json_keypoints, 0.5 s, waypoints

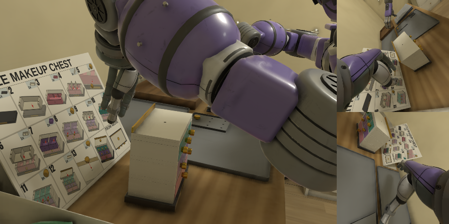R 464 -207 161, 32 -14 -94, 61 79 9, 96, tips 15 -36 106, 21 129 107, 4 130 108, -13 130 104. L 516 297 228, 20 4 -98, -17 99 0, 24, tips 15 -27 124, 21 -66 126, 4 -66 126, -13 -66 121. Base. Camera 280 816 426, 25 -92 -32, -95 -29 9
{"right": {"points": [425.7, -189.3, 273.3, 428.9, -252.2, 155.8, 499.6, -160.8, 166.1], "thumb": [15.1, -36.2, 106.1], "index": [21.3, 129.5, 106.6], "middle": [4.1, 130.3, 108.1], "ring": [-12.8, 130.4, 104.3]}, "left": {"points": [492.0, 292.5, 345.9, 512.4, 318.6, 228.5, 519.9, 275.4, 228.4], "thumb": [14.5, -27.3, 124.2], "index": [21.2, -66.3, 125.6], "middle": [3.9, -66.0, 125.6], "ring": [-13.0, -66.4, 121.5]}, "base": [0.0, 0.0, 0.000]}

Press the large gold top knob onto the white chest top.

{"right": {"points": [411.8, -325.2, 207.0, 448.7, -400.2, 103.1, 488.2, -291.1, 103.2], "thumb": [15.6, -36.3, 106.7], "middle": [4.2, 130.3, 108.1]}, "left": {"points": [492.0, 292.3, 346.1, 512.4, 318.8, 228.7, 520.0, 275.0, 228.6], "thumb": [14.6, -27.4, 124.2], "middle": [3.8, -65.9, 125.6], "ring": [-13.0, -66.5, 121.4]}, "base": [-0.1, 0.0, 0.000]}
